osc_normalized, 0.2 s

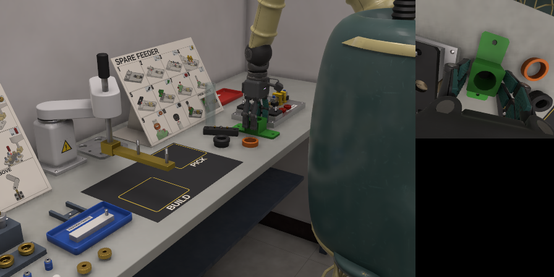R 541 -381 890, 0 0 -100, 3 100 0, 69. Base. Camera -132 960 1449, 50 -78 -38, -84 -54 0

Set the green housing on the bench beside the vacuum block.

[0.000, 0.000, 0.000, 0.000, 0.000, 0.000, -0.33, 0.000, 0.000, 0.000]
